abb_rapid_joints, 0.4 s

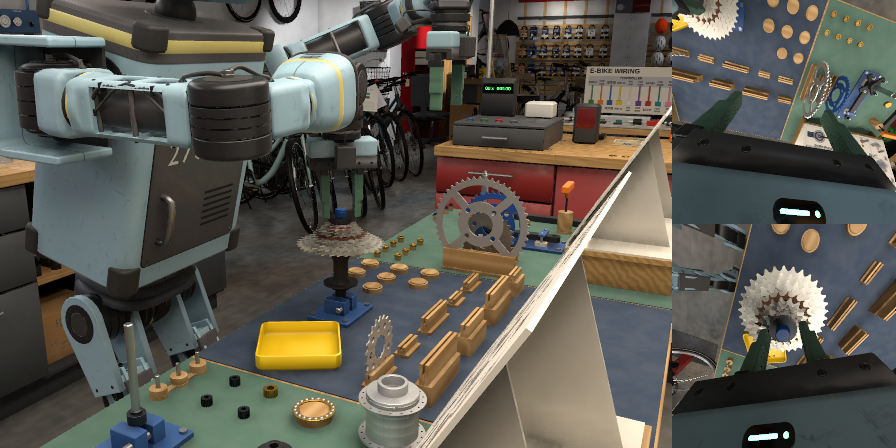R joints 102 10 -85 107 -91 95 -31, 354 27 189, 0 0 -100, 80 60 0, 41. L joints 132 44 -98 96 112 -100 53, 464 238 358, 0 0 -100, 0 100 0, 110. Torso joints 490. Camera 833 -931 451, -44 86 -26, 89 45 0
T_ROB_R: MoveAbsJ [102.0,10.0,-85.3,106.7,-90.7,94.6,-30.6], vmax, fine, tool0;
T_ROB_R: g_MoveTo 40.7;
T_ROB_L: MoveAbsJ [132.5,43.6,-97.8,95.7,111.6,-99.8,52.6], vmax, fine, tool0;
T_ROB_L: g_MoveTo 110.0;
Set_torso [490.3];

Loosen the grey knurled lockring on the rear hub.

T_ROB_R: MoveAbsJ [101.6,9.9,-84.9,106.9,-91.0,95.0,18.3], vmax, fine, tool0;
T_ROB_R: g_MoveTo 40.4;
